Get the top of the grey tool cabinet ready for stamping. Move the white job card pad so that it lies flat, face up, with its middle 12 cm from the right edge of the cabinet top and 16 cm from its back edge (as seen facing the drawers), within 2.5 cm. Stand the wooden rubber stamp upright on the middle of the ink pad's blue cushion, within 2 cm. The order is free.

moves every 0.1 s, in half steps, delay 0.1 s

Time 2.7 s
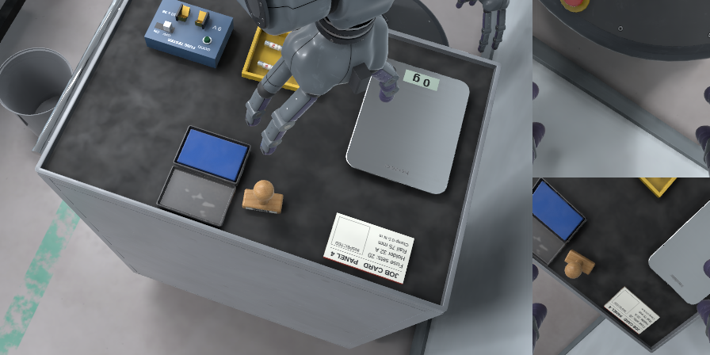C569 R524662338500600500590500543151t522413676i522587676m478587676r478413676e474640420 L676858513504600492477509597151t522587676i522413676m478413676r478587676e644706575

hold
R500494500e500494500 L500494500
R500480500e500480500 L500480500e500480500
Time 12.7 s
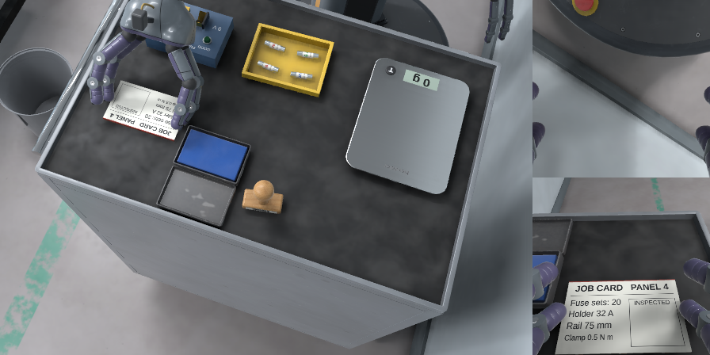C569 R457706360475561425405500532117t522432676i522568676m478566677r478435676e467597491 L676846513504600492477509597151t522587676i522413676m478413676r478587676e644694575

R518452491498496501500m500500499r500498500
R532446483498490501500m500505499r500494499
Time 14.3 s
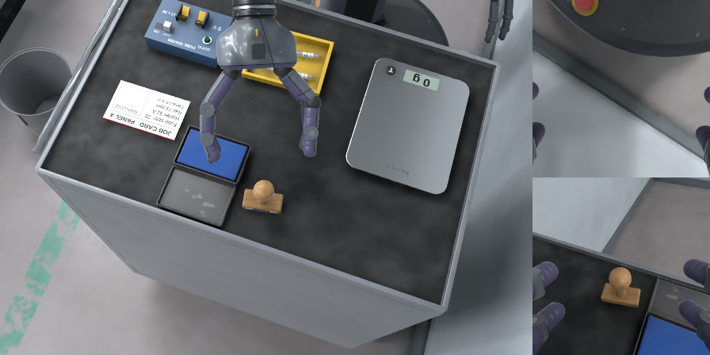C569 R505687334506556417400500492117t522432676i522568676m478568676r478432676e468588469 L676846513504600492477509597151t522587676i522413676m478413676r478587676e644694575

R500498500
hold
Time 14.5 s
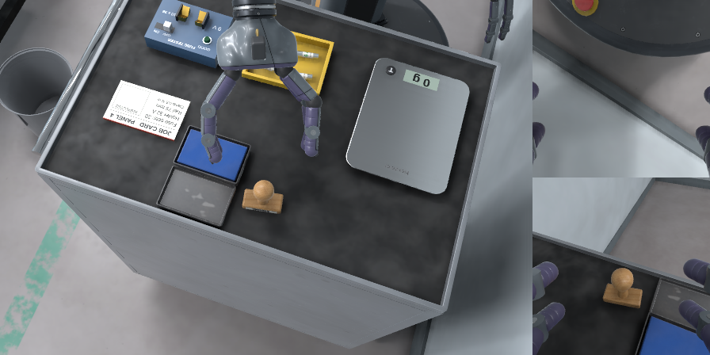C569 R505687334507556417400501492117t522432676i522568676m478568676r478432676e468588469 L676846513504600492477509597151t522587676i522413676m478413676r478587676e644694575

R501502497t500506500i500495500m500495500r500504500
R501514490t500514500i500487500m500488500r500512500
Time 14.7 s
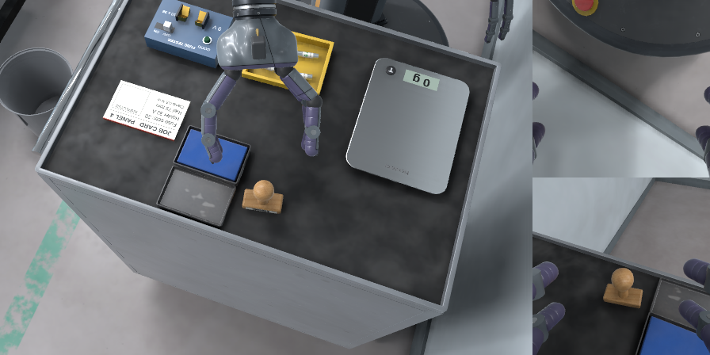C569 R505687334507556417400501492115t522433676i522567676m478567676r478432676e468589469 L676846513504600492477509597151t522587676i522413676m478413676r478587676e644694575

R501526478498500501500m500487500
R500540465i500487500m500487500r500512500
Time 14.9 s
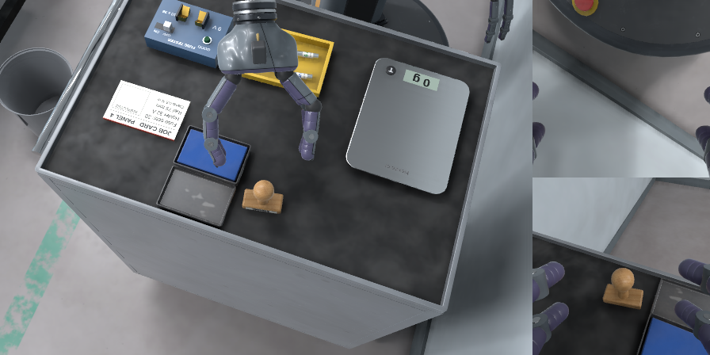C569 R506689331507555417400500492095t522443676i522558676m478558676r478441676e466592466 L676846513504600492477509597151t522587676i522413676m478413676r478587676e644694575

R500548458i500488500m500488500r500512500
R502544457t500502500i500488500m500488500r500512500
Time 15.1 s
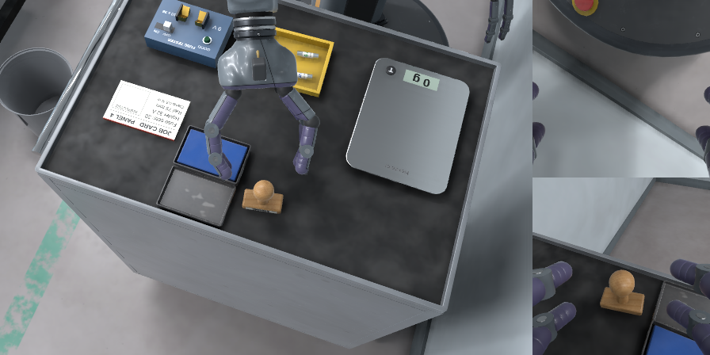C569 R506695327507555417400500492087t522446676i522552676m478552676r478447676e464598461 L676846513504600492477509597151t522587676i522413676m478413676r478587676e644694575

R503532463t500505500i500488500m500488500r500512500
R502522473t500508500i500488500m500488500r500512500
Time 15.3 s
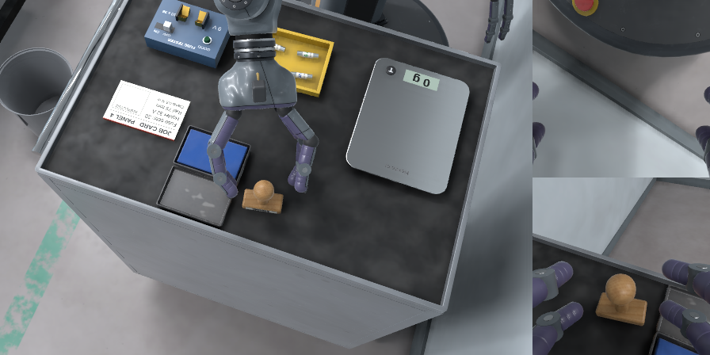C569 R506699322507555417400500492078t522447676i522545676m478544676r478454676e464602457 L676846513504600492477509597151t522587676i522413676m478413676r478587676e644694575

R501512483t500512500i500488500m500488500r500512500
R501504490t500512500i500495500m500495500r500505500
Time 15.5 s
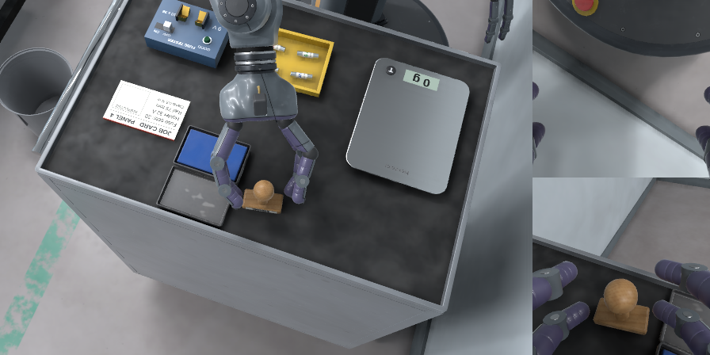C569 R506700320507555417400500492065t522454676i522537676m478538676r478461676e464603454 L676846513504600492477509597151t522587676i522413676m478413676r478587676e644694575

R501502497t500512500i500495500m500495500r500505500
Rt500502500i500496499m500496499r500505499
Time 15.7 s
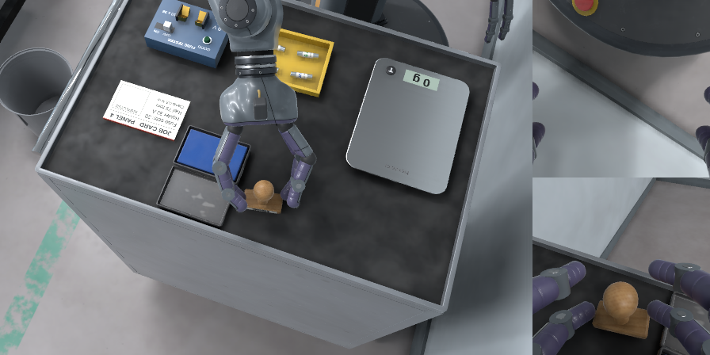C569 R506701320507555417400500492056t522460676i522535676m478535676r478463676e464604454 L676846513504600492477509597151t522587676i522413676m478413676r478587676e644694575

Rt500508498i500483496m500483496r500518496
Rt500501500i500499500m500499500r500502500
